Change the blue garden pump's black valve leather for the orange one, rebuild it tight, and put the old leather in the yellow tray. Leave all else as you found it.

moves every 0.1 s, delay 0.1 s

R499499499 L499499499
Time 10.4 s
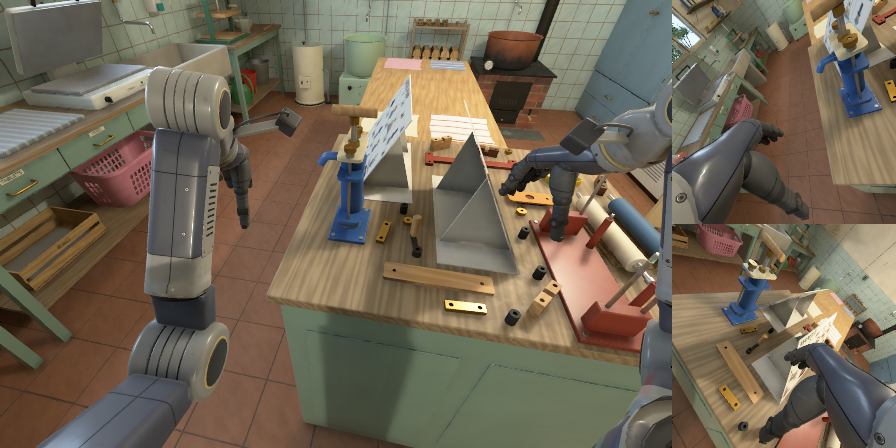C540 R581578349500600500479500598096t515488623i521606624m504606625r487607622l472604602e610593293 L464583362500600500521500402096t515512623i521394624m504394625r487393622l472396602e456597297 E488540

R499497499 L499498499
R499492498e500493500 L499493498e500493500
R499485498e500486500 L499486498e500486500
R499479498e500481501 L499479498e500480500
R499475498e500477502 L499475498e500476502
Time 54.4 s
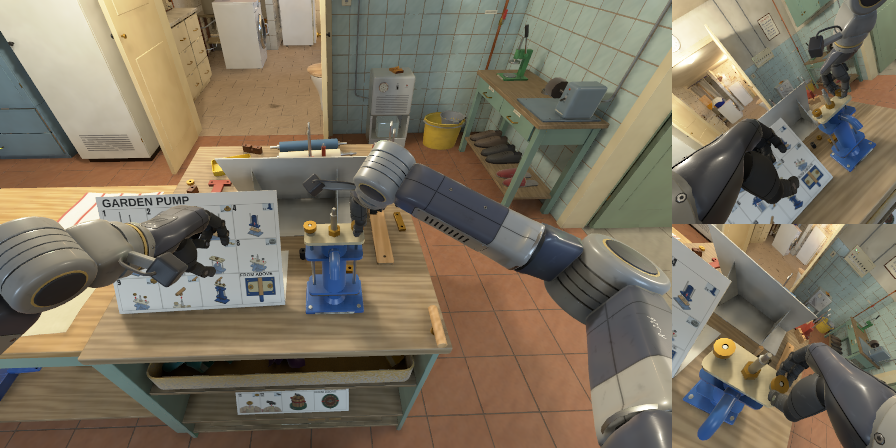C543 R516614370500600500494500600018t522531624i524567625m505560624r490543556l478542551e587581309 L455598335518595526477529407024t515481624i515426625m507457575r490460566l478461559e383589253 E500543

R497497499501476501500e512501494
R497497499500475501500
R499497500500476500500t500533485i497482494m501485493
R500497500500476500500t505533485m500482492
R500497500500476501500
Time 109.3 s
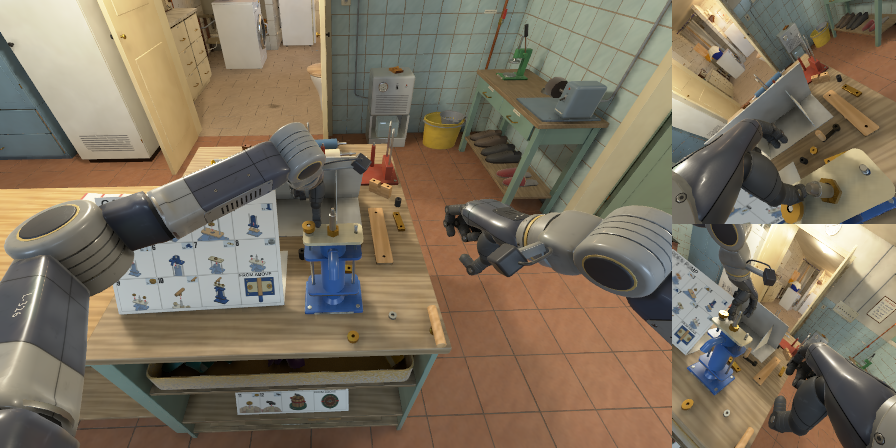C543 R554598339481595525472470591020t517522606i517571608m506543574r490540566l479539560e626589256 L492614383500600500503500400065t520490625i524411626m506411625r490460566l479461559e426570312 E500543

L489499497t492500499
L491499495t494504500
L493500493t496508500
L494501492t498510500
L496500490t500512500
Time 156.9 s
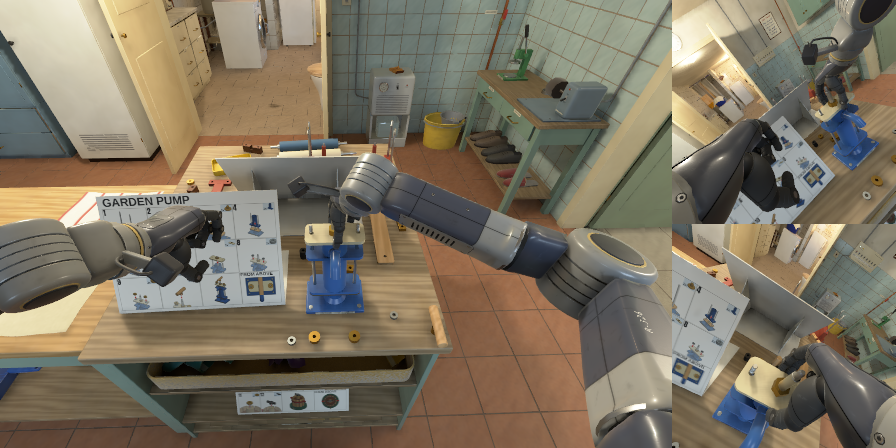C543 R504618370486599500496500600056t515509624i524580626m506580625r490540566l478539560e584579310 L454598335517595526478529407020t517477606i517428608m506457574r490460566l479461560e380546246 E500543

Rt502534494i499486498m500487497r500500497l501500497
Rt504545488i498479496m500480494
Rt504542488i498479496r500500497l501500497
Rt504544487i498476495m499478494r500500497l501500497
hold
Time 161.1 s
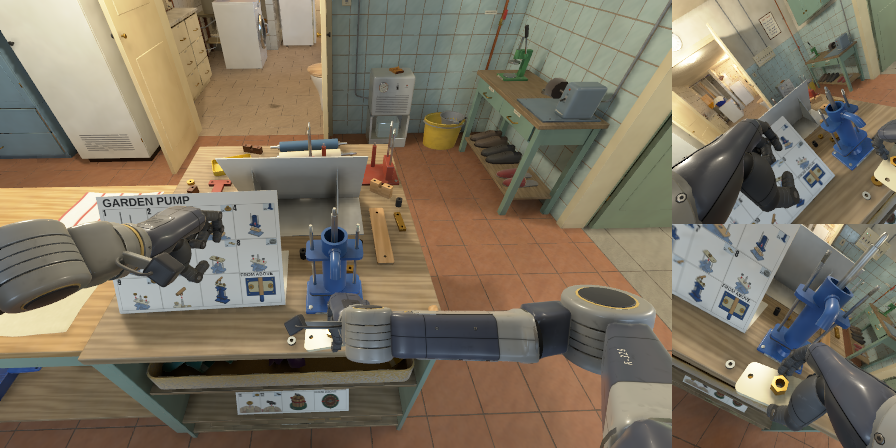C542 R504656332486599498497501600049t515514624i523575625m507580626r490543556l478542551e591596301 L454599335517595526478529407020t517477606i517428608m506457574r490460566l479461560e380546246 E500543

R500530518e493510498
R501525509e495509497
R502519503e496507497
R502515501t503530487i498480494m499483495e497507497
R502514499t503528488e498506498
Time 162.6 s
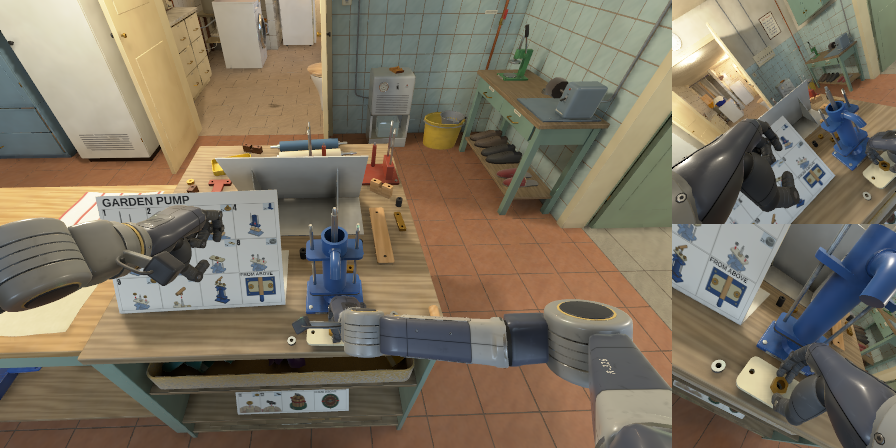C543 R504670340486599499497501600023t516529623i524569625m506566623r490543556l478542551e588601299 L454599335517595526478529407020t517477606i517428608m506457574r490460566l479461560e380546246 E500543

R503470475t500481502i500517501m500519502r500499502l500500503e510491500
R508468473t499475502i500523501m500524502r500498506l500499504e513490498
R515464477t499480502i500516501m500517502r500499504l501498506e517486497
R524461486t500489500i500508500m500509501r500497504e525480494
R531459493r500499505l501499502e531476490
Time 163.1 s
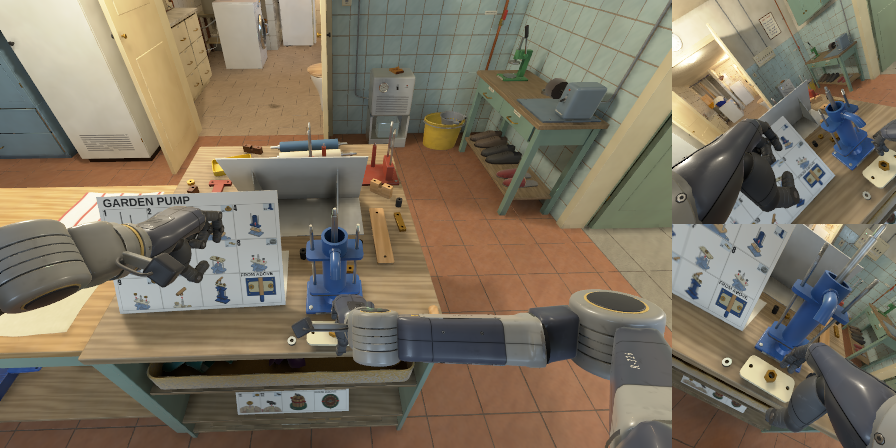C542 R507653330485599499497500600069t515506625i524590626m506590625r490541561l478541555e594595300 L454599335517595526478530407020t517477606i517428608m506457574r490460566l479461560e380547246 E500543

R534459496t500499500l500500502e533473486
R533460498499499500500e532473483
R524460504499494501500e529472483
R515460511499489502500r500500501e523471485
R508462517499485503500l501499501e518473487
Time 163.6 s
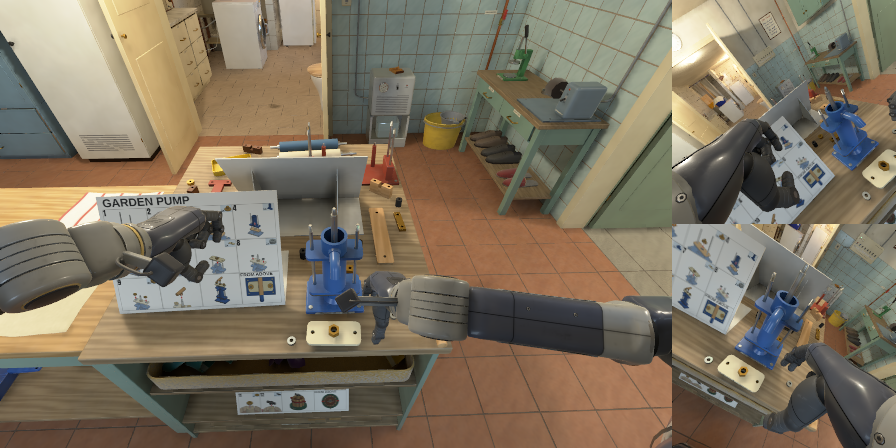C542 R523631329484599498493501600075t515502625i524592626m506592626r490540565l478540559e611581292 L454599335517595526478529407020t517477606i517428608m506457574r490460566l479461560e379546246 E500543

R503465520498483504500e512478491
R501467520498483505500e506483495
R500467520499483505500e503488498
R499467520499483505500e498494503
R498468521499483505500e494495508
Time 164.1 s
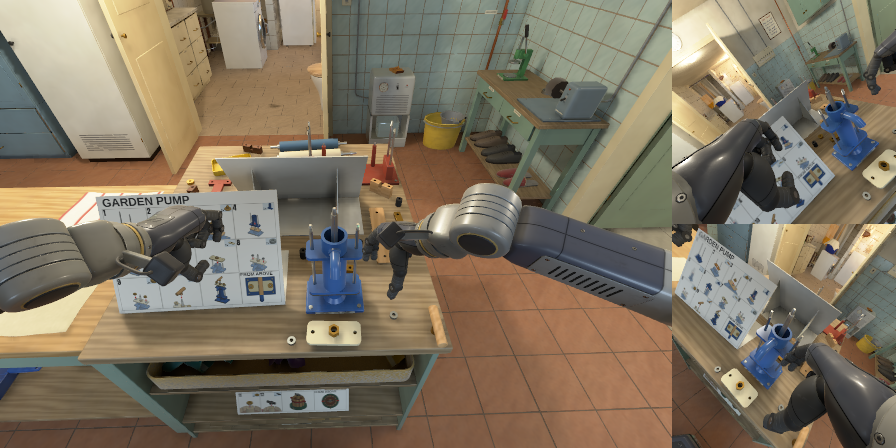C543 R524612340480597490464502593075t515502625i524592626m506592626r490540566l479539560e617569288 L454598335517595526478529407020t517477606i517428608m506457574r490460566l479461560e380546246 E500543

R497468523499483504500
R494470527499484504500
R482480530500489503500
R470492533500494502500
R465498534e462493531
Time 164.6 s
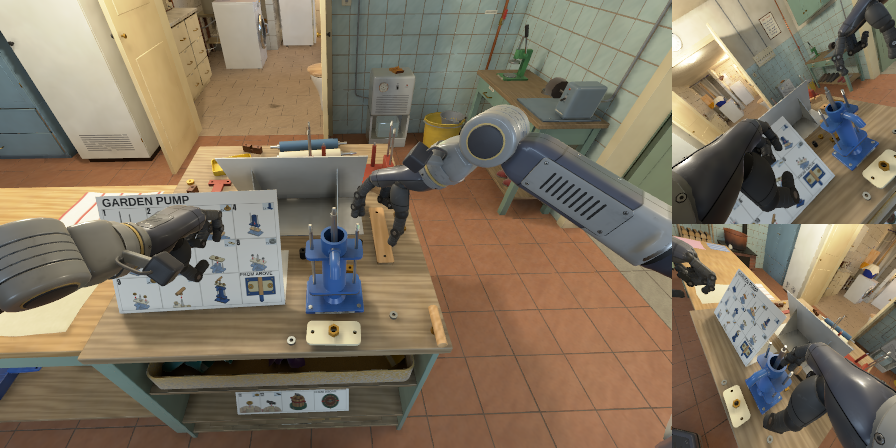C542 R522596352476595482440500580075t515502625i524592626m506592626r490540566l479539560e609567297 L454598335517595526478529407020t517477606i517428608m506457574r490460566l479461560e379546246 E500543

R467503532
R475515523
R485526513
R494527505
R499521501
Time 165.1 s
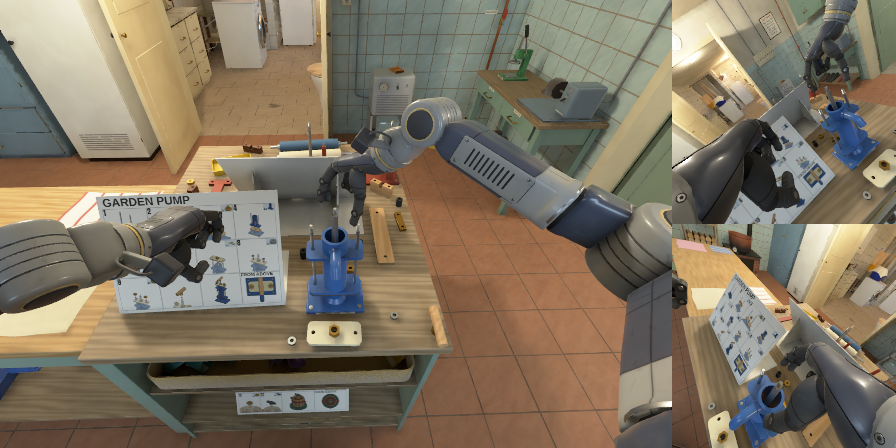C543 R505602368476595480437500578075t515502625i524592626m506592626r490540566l479539560e593568308 L454599335517595526478529407020t517477606i517428608m506457574r490460566l479461560e380546246 E500543

R501512499
hold
hold
hold
R500510500
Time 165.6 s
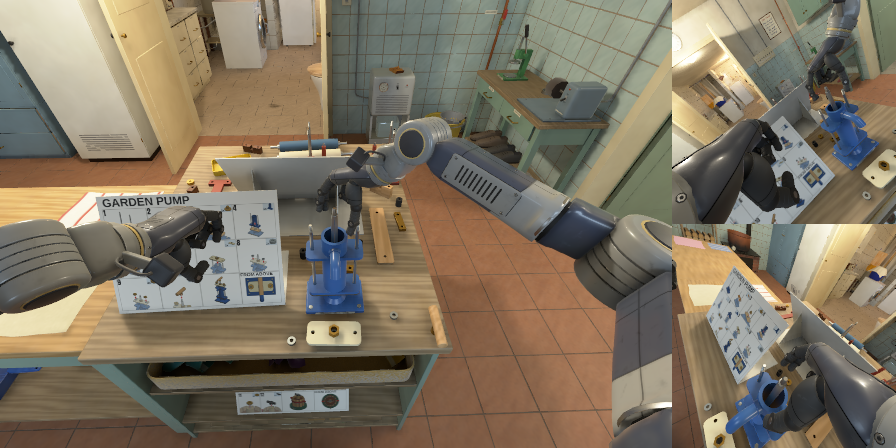C543 R504608369476595481437500578075t515502625i524592626m506592626r490540566l479539560e592572308 L454599335517595526478529407020t517477606i517428608m506457574r490460566l479461560e380546246 E500543

R500521501e498508500
R500527502
R500527502
R499523501
R499517500
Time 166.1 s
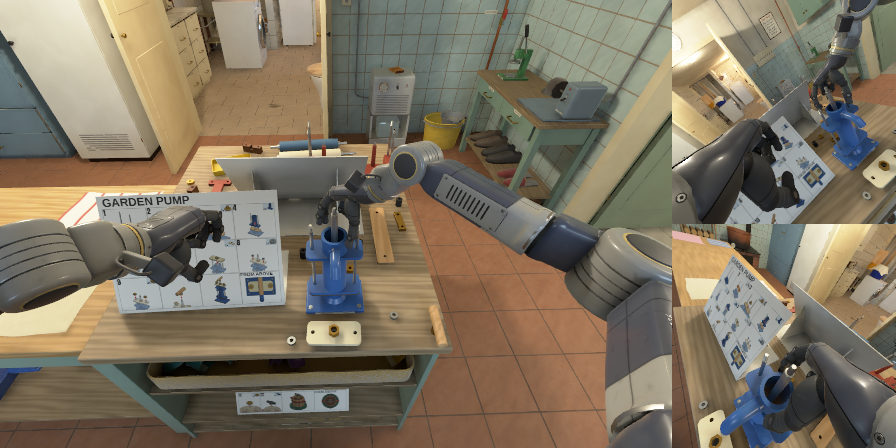C543 R504620370476595481437500578075t515502625i524592626m506592626r490540566l479539560e591577308 L454598335517595526478529407020t517477606i517428608m506457574r490460566l479461560e380546246 E500543

R500509499
hold
hold
Rt500502500i500497500m501496500
Rt500503500
Ri500497500m500495500
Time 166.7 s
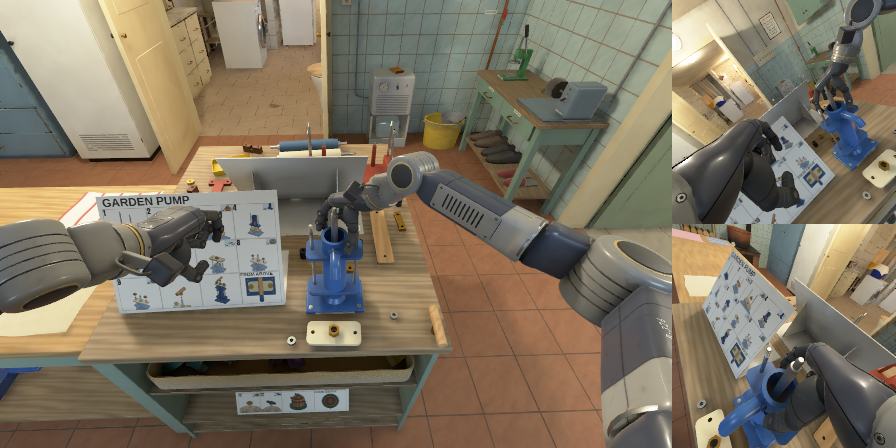C543 R503623370476595481437500578073t515502625i524590626m506590626r490540566l479539560e590580307 L454598335517595526478529407020t517477606i517428608m506457574r490460566l479461560e380546246 E500543

Rt500503500i500497500m500495500
Rt500503500i500497500m500495500
Ri500496500m500495500
Rt500503500i500496500m500495500
Rt500503500i500496500m500495500
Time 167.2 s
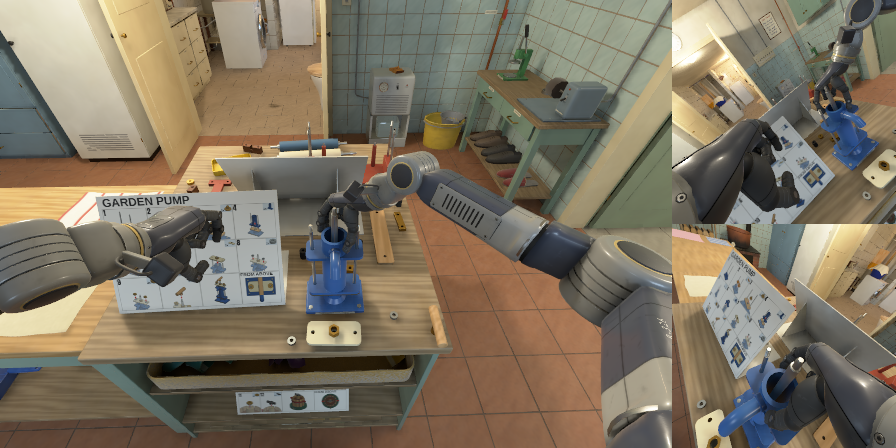C543 R503623370476595481437500578063t515506625i524585626m506583626r490540566l479539560e590580307 L454598335517595526478529407020t517477606i517428608m506457574r490460566l479461560e380546246 E500543

Ri500496500m500494500
Rt500503500i500496500m500494500
Rt500503500i500496500m500494500
Rt500498500i500495500m500500499
Ri500495500
Ri500494499
Rt500510499m500494499r500500499l500500499
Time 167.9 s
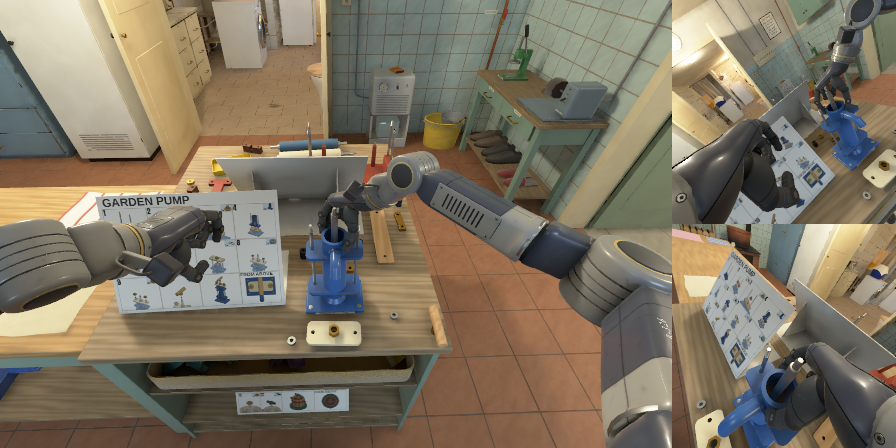C543 R503623370476595481437500578056t515507625i524578626m506578625r490540566l479539560e590580307 L454599335517595526478529407020t517477606i517428608m506457574r490460566l479461560e380546246 E500543

Rt502529495i499487497m499485496r500500497l500500498
Rt504546488i498478495m499477493l501500497
Rt504549485i497475493m499476491r500500497
Rt505549484i497472493m500474491r500500497l501501497
Ri497472492r500500497
Rr500500497l500500498
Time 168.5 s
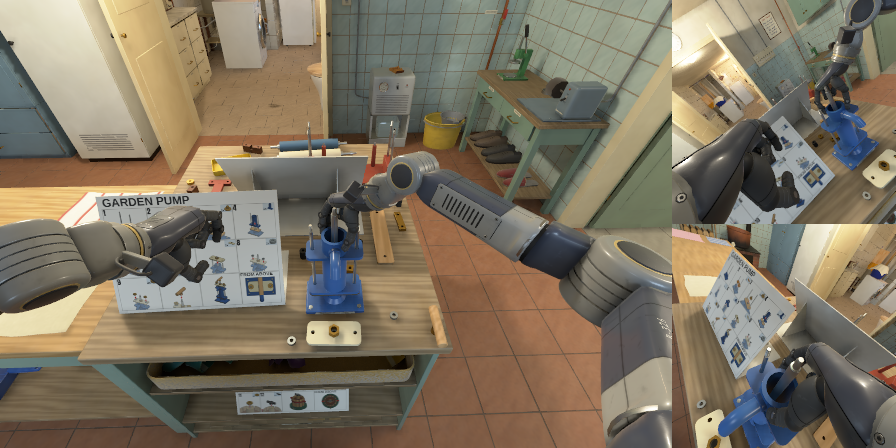C543 R503623370476595481437500578050t515511624i523576625m506575625r490540562l479539557e590580307 L454598335517595526478529407020t517477606i517428608m506457574r490460566l479461560e380546246 E500543

R501497498t505549483m499474490r500500497l500500498
R500487498
R499475498r500501497l500501498e499484504
R499465499
R499461500
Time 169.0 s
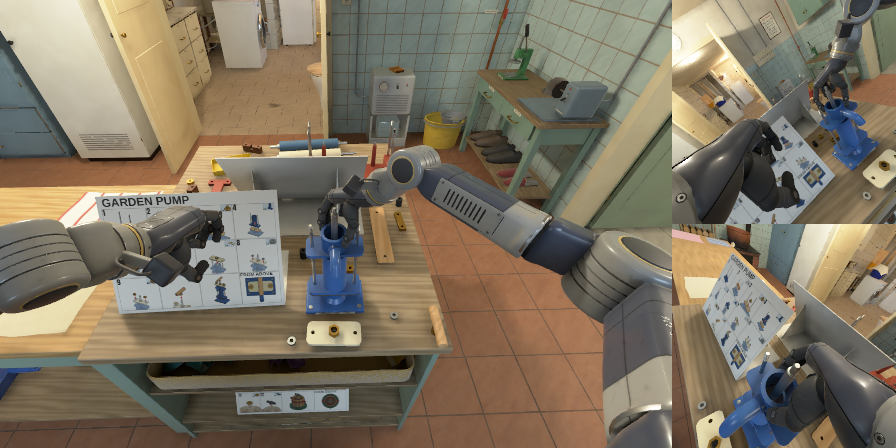C543 R503619370476595481437500578050t515511624i524576625m507575625r490540559l479540553e591577307 L454599335517595526478529407020t517477606i517428608m506457574r490460566l479461560e380546245 E500543

R499461500t505550483r500501499l500501499
R499461500
R499461500e495478504
R499461500t506551483i497474492r499501499l500501499
R500468499
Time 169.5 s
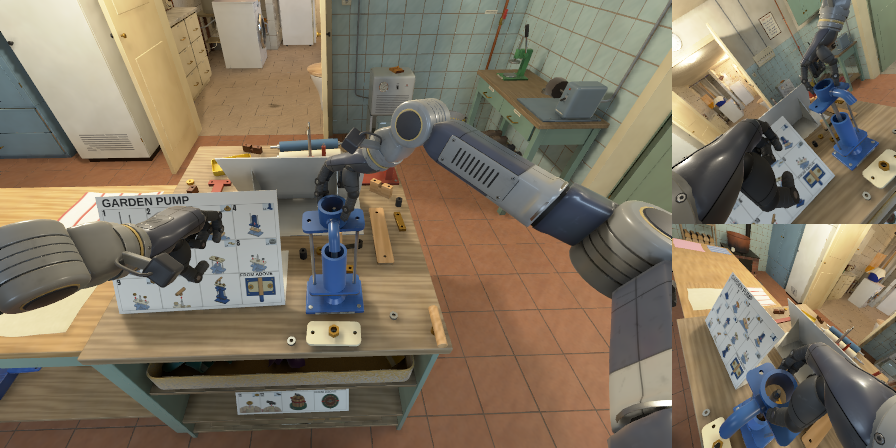C543 R502599371476595481438500578050t514510624i524575625m506575625r490541557l478541552e589567309 L454599335517595526478529407020t517477606i517428608m506457574r490460566l479461560e380546246 E500543

R501476497500501500500
R501486497
R502494498
hold
hold
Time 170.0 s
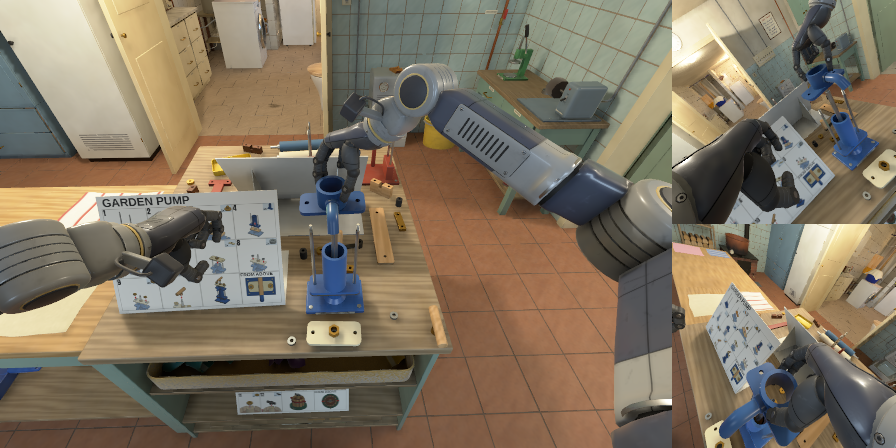C543 R502589371476595482438500579050t514510624i524575625m506575625r490542556l478542551e588561310 L454599335517595526478529407020t517477606i517428608m506457574r490460566l479461560e380546246 E500543

R512497490499500501500
R525495481
R536494474499500501500e533503481
R541494470498500501500e537503476
R543499469498500501500e537507472
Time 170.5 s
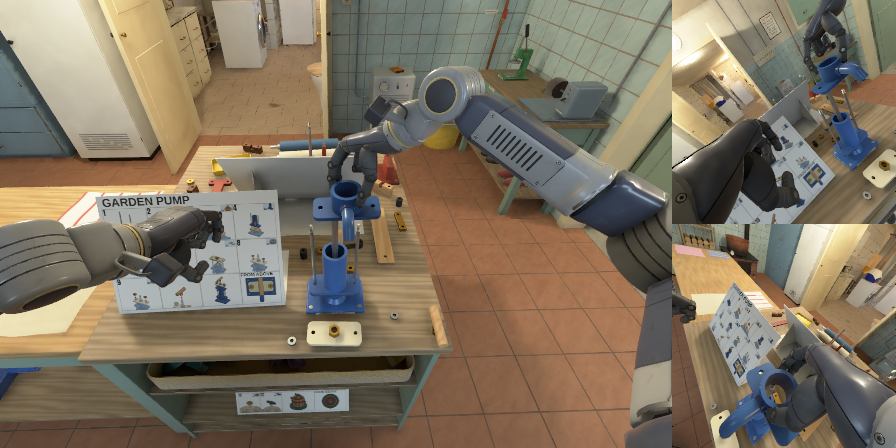C543 R511588364475595481438499579050t514510624i524575625m506574625r490542556l478542551e598563305 L454599335517595526478529407020t517477606i517428608m506457574r490460566l479461560e380546245 E500543

R541506470498500501500e535513469
R536519474499500501500e529519470
R529530477
R526537478
R524541479e515528471
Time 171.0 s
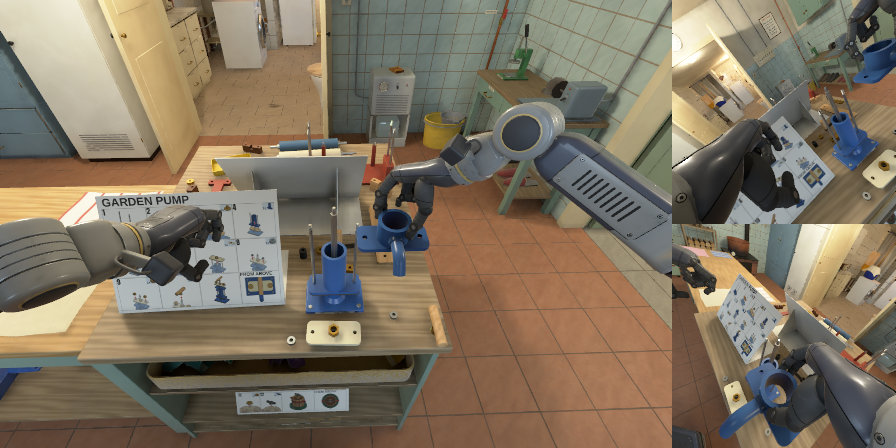C543 R531596350473594480439499579050t514510624i524575625m506574625r490542556l478542551e616571288 L454598335517595526478529407020t517477606i517428608m506457574r490460566l479461560e379546246 E500543

R518544482e510529473
R511548486e504528479
R506550492e499527485
R504551497e496526489
R502551499e493525492
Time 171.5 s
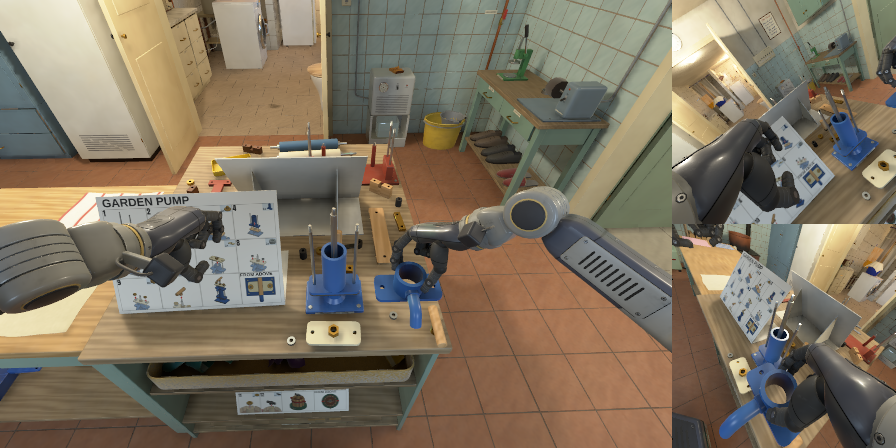C542 R539620343473594480439499579050t514510624i524575625m506574625r490542556l478542551e620588275 L454599335517595526478529407020t517477606i517428608m506457574r490460566l479461560e379546246 E500543

R501550498e492524492
R500549498e490524493
R500549498t507551483r500501500e489523494
R500546499e489520496
R500541500e489517498
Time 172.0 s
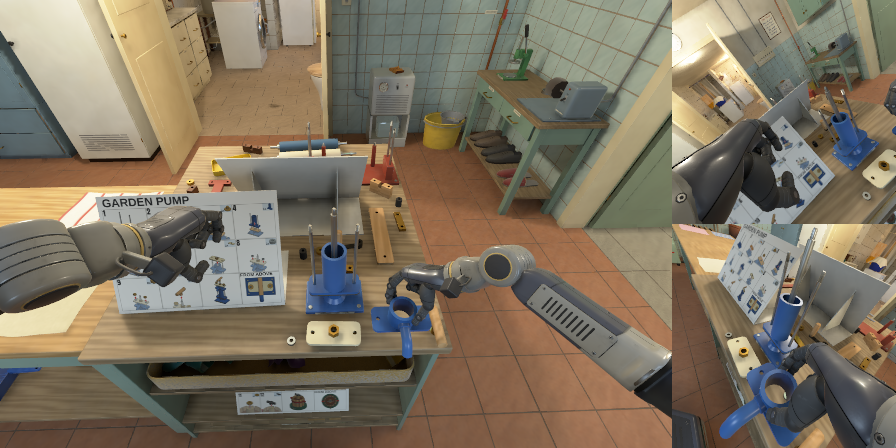C543 R540651342473594480438500579050t514510624i524575625m506574625r490542556l478542551e616602269 L454599335517595526478529407020t517477606i517428608m506457574r490460566l479461560e379546246 E500543

R499530501e490513500
R500521501e492509501
R500515500e494506501
R500512499e496505501
R501506499e498503501
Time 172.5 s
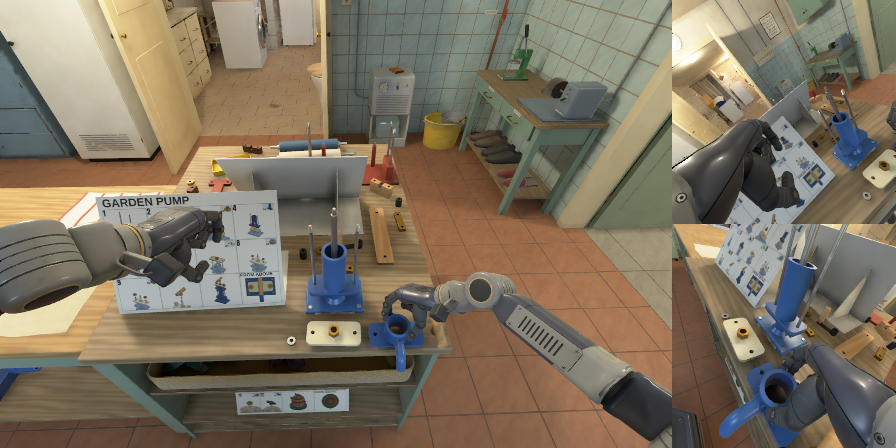C543 R540669343473594480439500579050t515510625i524575625m506574625r490543556l478542551e611609268 L454599335517595526478529407020t517477606i517428608m506457574r490460566l479461560e379546246 E500543

Re499500501
hold
hold
R500498499
hold
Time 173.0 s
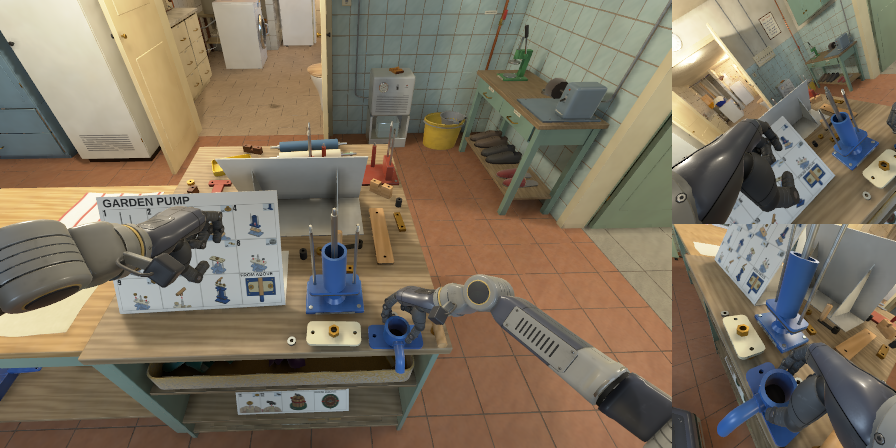C542 R540670343473594479439500579050t516510625i524575625m506574625r490543556l478542551e610610268 L454599335517595526478529407020t517477606i517428608m506457574r490460566l479461560e379547246 E500543

hold
hold
R500498499500500500500
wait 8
R500499499t502530495i498485497m499486496
Rt500503500i500499500m500498500
Rt500499500i500501500m500501500
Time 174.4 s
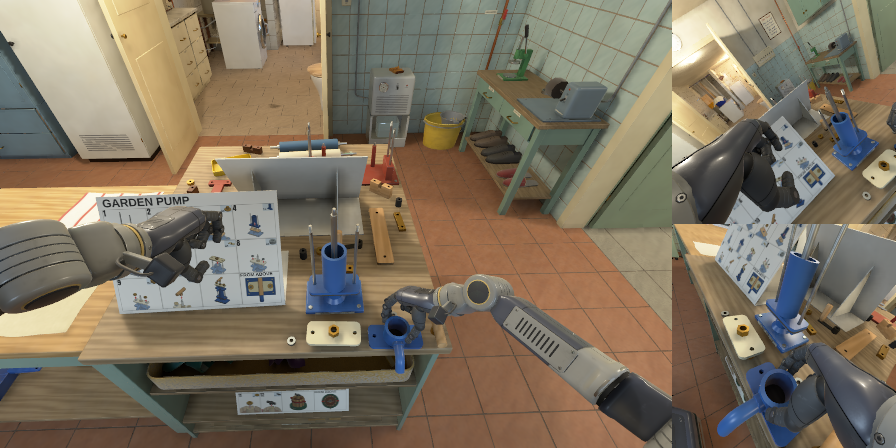C543 R540670343473594479438500579050t516510625i524575625m506574625r490543556l478542551e610610268 L454599335517595526478529407020t517477606i517428608m506457574r490460566l479461560e379546246 E500543

Rt500498500i500503500m501503500
Rt500497500i500503500m500503500
Rt500495499i500507500m500507500r500499502l500499501
Rt500492499i500514500m500514500r500499504l501498503
Rt500493500i500513500m500515500l501498506
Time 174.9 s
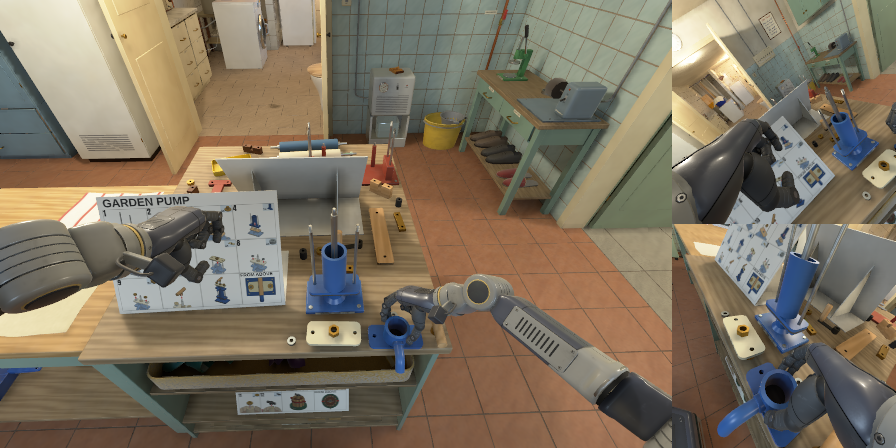C542 R540670343473594479438500579059t516505624i524580626m506579625r490542556l478542551e610610269 L454599335517595526478529407020t517477606i517428608m506457574r490460566l479461560e379546246 E500543

Rt499496500r500499506l500499504
Rt500500501l500500502
R500495499m500501500r500499505l500500502
R500484498t500501500r500500502
R501475498500501501500r500500502
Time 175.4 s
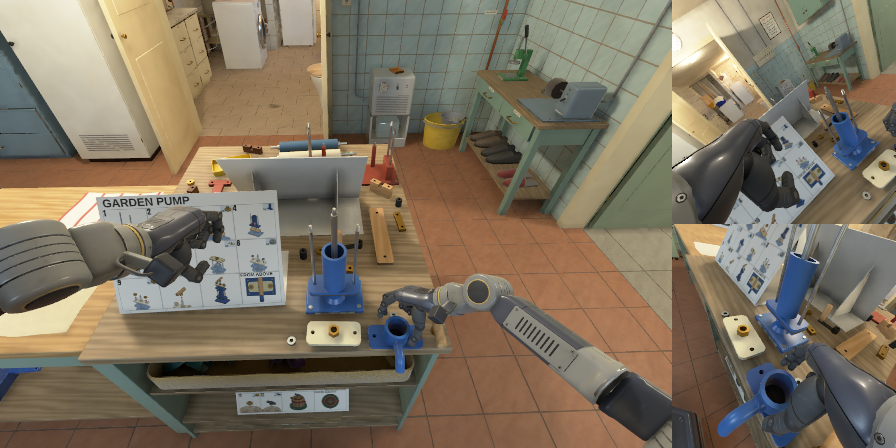C542 R540669343473594479438500579079t515499625i524593626m506593625r490540564l478540556e611609269 L454599335517595526478529407020t517477606i517428608m506457574r490460566l479461560e379546246 E500543

R501471499500502503500l501500502
R501473502499504506500i500501500
R500479504498507509500e502500495
R499485505498510512500m500501500l500499501e499506491
R497488506498511514500e495512489
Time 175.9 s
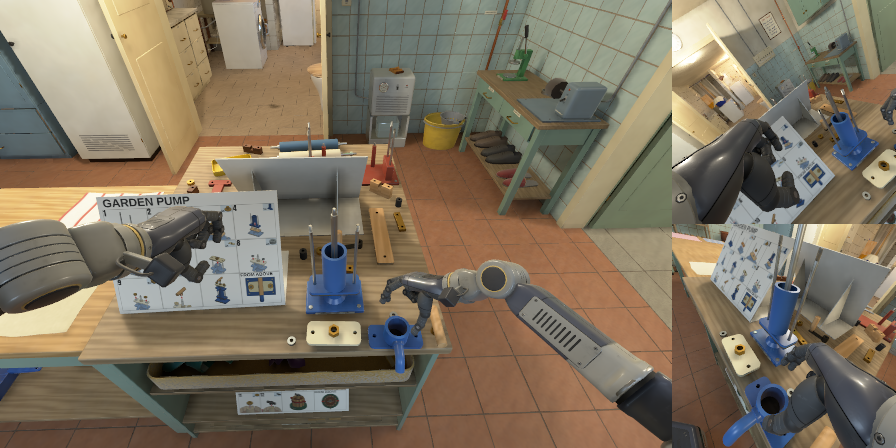C542 R540656344464591480444496583079t515500624i524593626m506593625r490540566l479540559e613607267 L454599335517595526478529407020t517477606i517428608m506457574r490460566l479461560e379546247 E500543

R497490506498510514500i500501500e493514489
R497491505498510514500e492514489
R497492505498511514500t500499500e492514487
R497492505498511514500
R497492505498511514500m500501500
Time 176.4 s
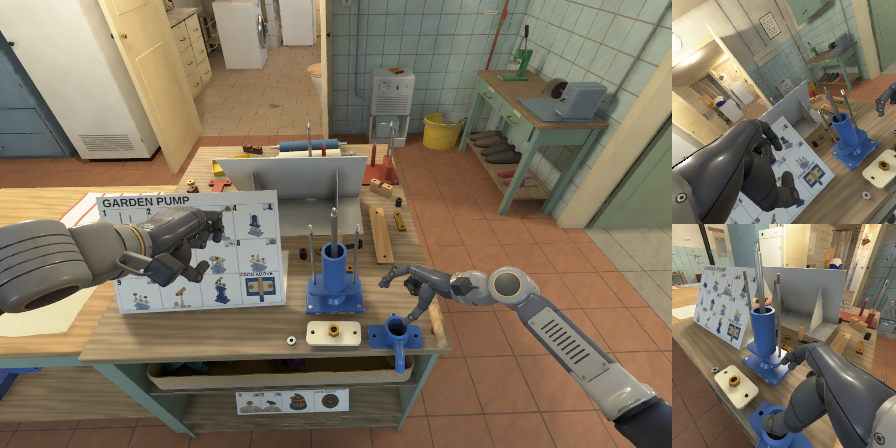C542 R537650348439578486464488592080t515500624i524594626m506594625r490540566l478539560e610614260 L454599335517595526478529407020t517477606i517428608m506457574r490460566l479461560e379546246 E500543

R496491504498510514500
R496490504498510514500i500501500
R497490505498511513500
R498491505498511513500t500499500m500501500
R497491504498510514500e487511489
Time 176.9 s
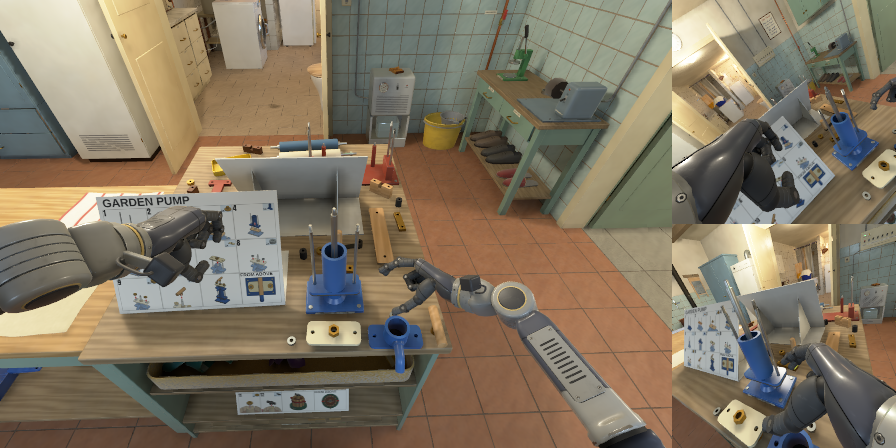C542 R535645352419559498487485598081t515499624i524595626m506595625r490540566l478539560e604622253 L454599335517595526478529407020t517477606i517428608m506457574r490460566l479461560e379546247 E500543

R497491504498510514500i500501500
R496491504498510514500
R496491504498511514500
R495492504498511514500
R495492504498511514500t500499500m500501500
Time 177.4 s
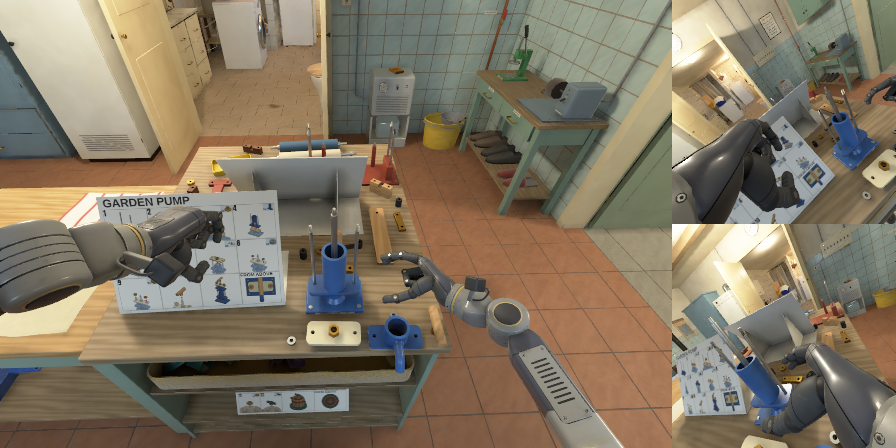C542 R532639355408536513510489599083t515498624i524596626m506596625r490540566l478539560e595628247 L454599335517595526478529407020t517477606i517428608m506457574r490460566l479461560e379547247 E500543

R495491504498510514500
R494492504498510513500e483508494
R492494505498509512500
R489499505499507509500
R487505505
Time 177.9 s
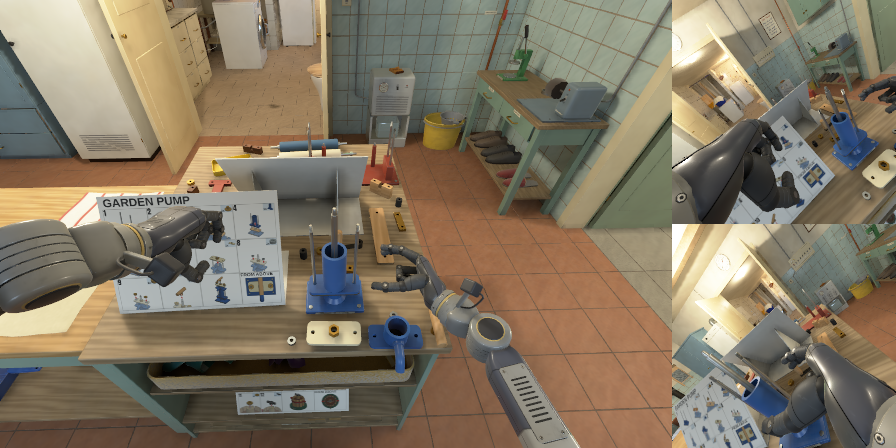C542 R529634359406513530530498595085t515497624i524596626m506597625r490540566l478539560e585634242 L454599335517595526478529407020t517477606i517428608m506457574r490460566l479461560e379546247 E500543

R489507504
R494504501500500500500
hold
hold
hold
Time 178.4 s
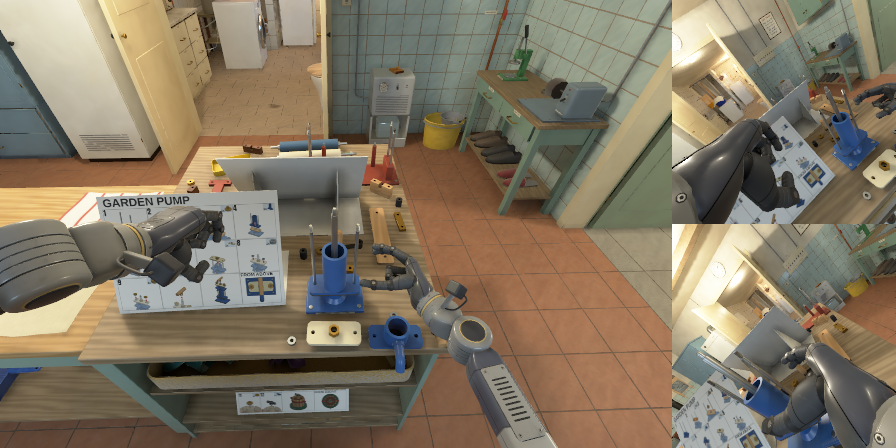C542 R524636361406510533533500594085t515497624i524596626m506597625r490540566l478539560e580635243 L454599335517595526478529407020t517477606i517428608m506457574r490460566l479461560e380546247 E500543

Ri499501500
Rt500498500i499503500m500501500r500499503
Rt500495500i498506499m499504500r499500522l502496510
Rt500493499i498507499m498508500r497523549l500507535
Rt500493499i498506499m498508500r497551552l495538548
Rm499506500r498560533l490565532
Rr500542509l493558508
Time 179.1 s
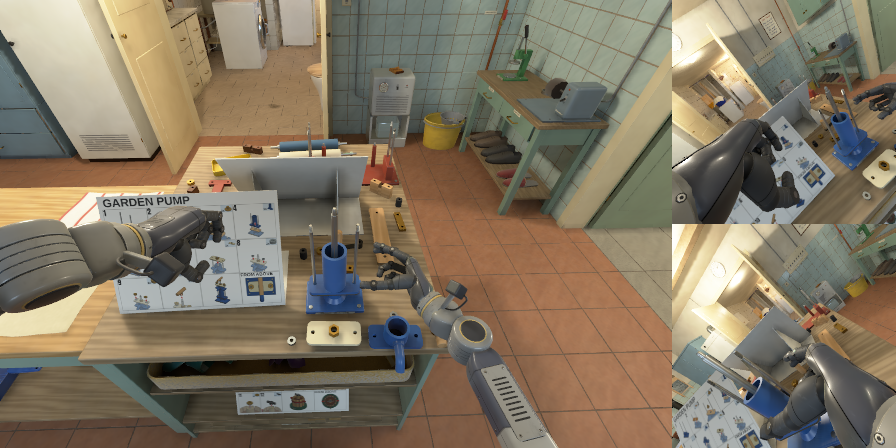C542 R524636361406510533533500594096t515490624i522605625m505604625r488558613l479544595e580635243 L454599335517595526478529407020t517477606i517428608m506457574r490460566l479461560e380546247 E500543

Rr501523499l498533493
Rr500511498l501511495
hold
Rl500501499e491502499
Re484504498
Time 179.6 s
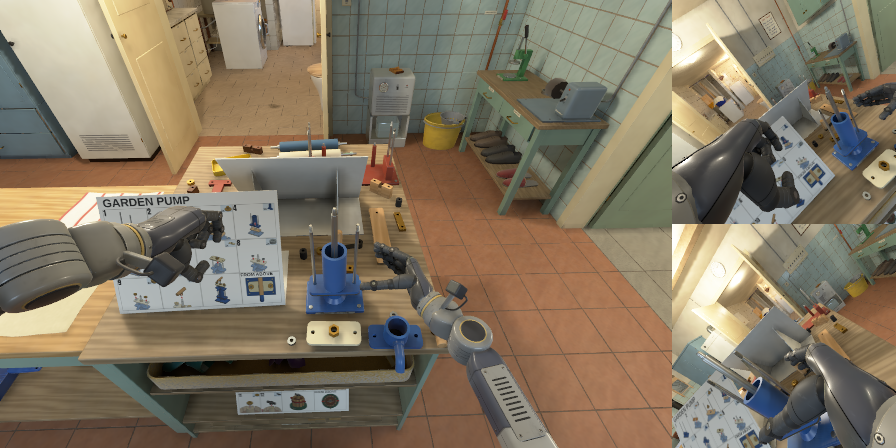C542 R524636361406510533533500594096t515488623i521606624m504606625r487606622l472604602e580635243 L454599335517595526478529407020t517477606i517428608m506457574r490460566l479461560e380546247 E500543

hold
Rl500499501e495502500
hold
Rl500499501
Rl500501500
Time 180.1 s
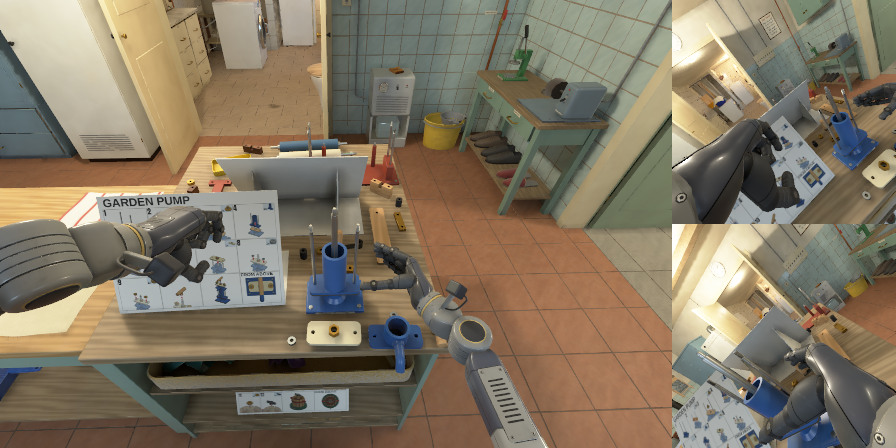C542 R524636361406510533533500594096t515488623i521606624m504606625r487607621l472604603e575637242 L454599335517595526478529407020t517477606i517428608m506457574r490460566l479461560e380546247 E500543

hold
R498500500t500505501i500495501m500495500r500494500l500496502
R490500503l500496502
R481501506t500505501i500494501r500494500l500496502
R475502507t500505501i500496500m500495500r500495500
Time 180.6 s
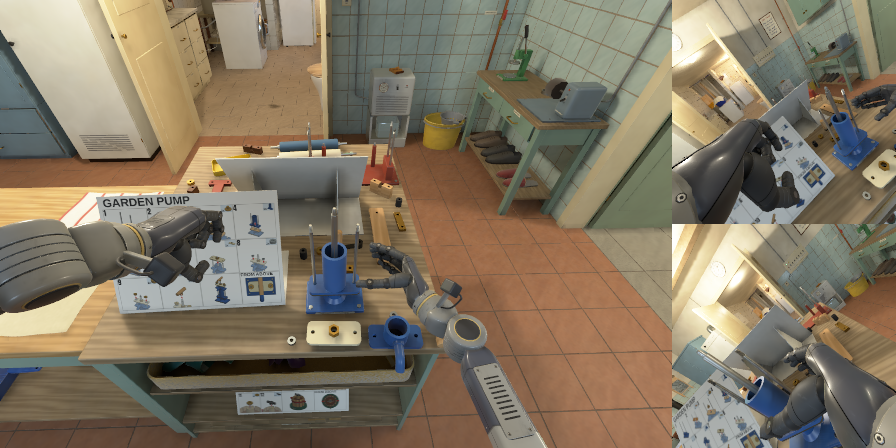C542 R521636362406510533533500594094t515492624i521601625m504602625r487601621l473597606e575637243 L454599336517595526478529407020t517477606i517428608m506457574r490460566l479461560e380546247 E500543

R472503508
R472503509t500507501i500498500m500499500
R474502509t500500499m500499500
R479501507t500505501i500497501m500498500
R486500504t500498500i500501500m500499500
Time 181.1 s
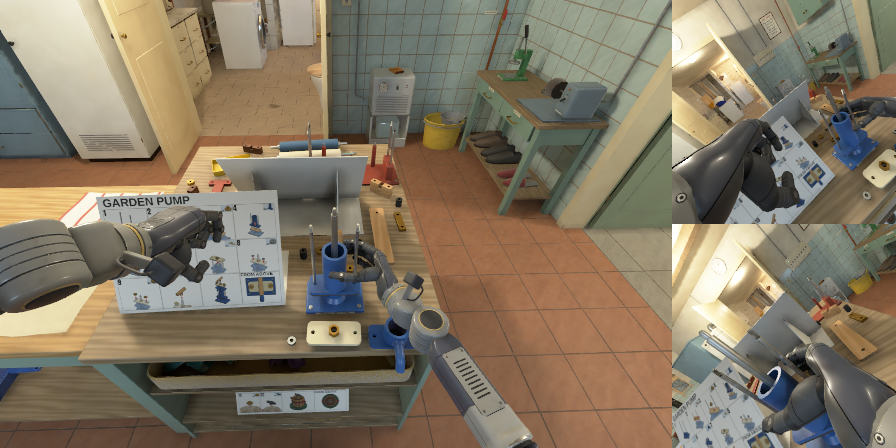C542 R508638367406510533533500594084t515498625i521597626m504599625r487597621l473596607e576635253 L454599335517595526478529407020t517477606i517428608m506457574r490460566l479461560e380546247 E500543

R493500501t500499500i500501500m500499500
hold
hold
Rt500503500i500497500m500495500r500494500l500495502
Rt500504500
Rt500504500i500497500m500495500r500494500l500499500
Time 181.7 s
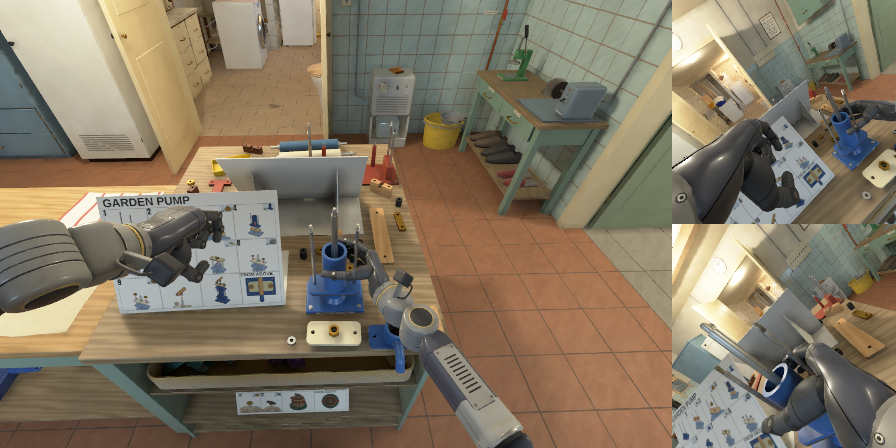C542 R504638368406510533533500594084t515497625i521596626m504596625r487596621l473595607e575635256 L454599335517595526478529407020t517477606i517428608m506457574r490460566l479461560e380546247 E500543

Rt500503500i500497500m500495500r500494500
Rt500503500i500497500m500495500r500494500l499503499
Rt500503500i500497500m500495500r500494500
Rt500503500i500497500m499495500r500495500
Rt500503500i500497500m499495500r500499500
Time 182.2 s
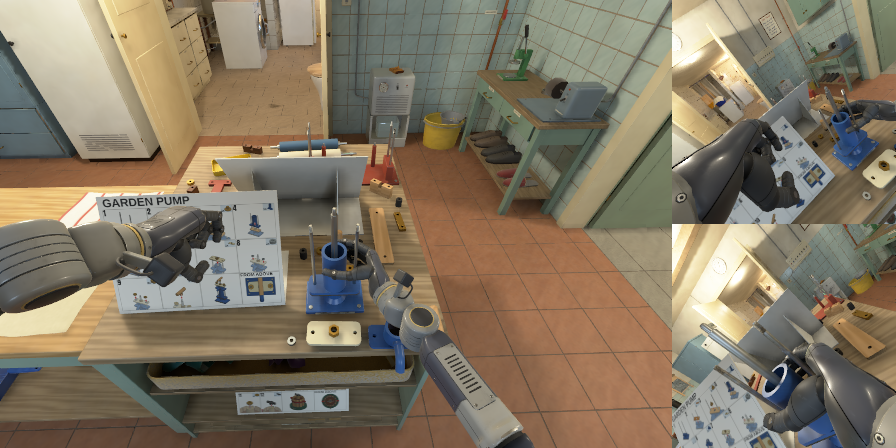C543 R504638368406510533533500594072t515503625i521591626m505588625r487587621l473594608e575635256 L454599335517595526478529407020t517477606i517428608m506457574r490460566l479461560e380546246 E500543

Rt500503500i500497500m499500500
Rt500503500i500497500m500501500
Rt500504500i500497500
Ri500497500
Rt500504500i500501500
Rt500503500
Rt500503500
Rt500503500i500501500
Rt500503500i500501500
Rt500503500
Rt500503500i500501500
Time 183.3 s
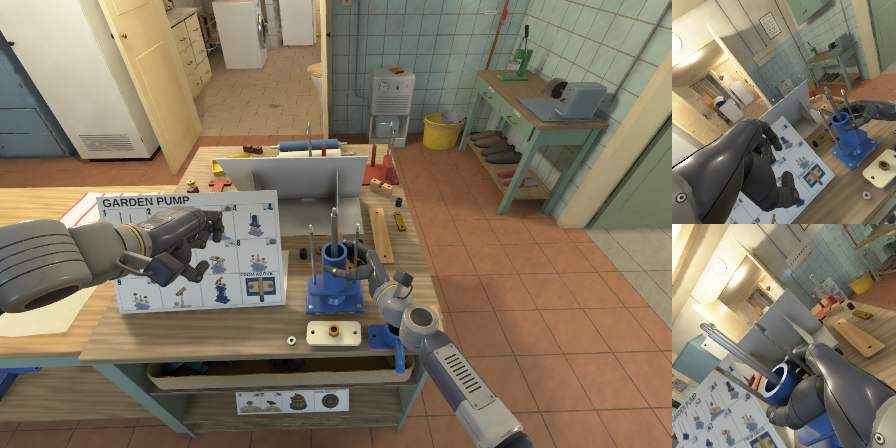C542 R504638368406510533533500594060t515513625i521588626m504588626r487587621l472595607e575635256 L454599335517595526478529407020t517477606i517428608m506457574r490460566l479461560e380546246 E500543

Rt500503500i500501500
Rt500503500i500502500
hold
Rt499503500
Ri500502500
Rt500510498i500495500m500496499r500498500l500499500
Rt502528493i500484500m500491499r500496500l500498501
Rt504544483i499474498m500486498r500493500
Rt505544482m500485498r501492500l500493502
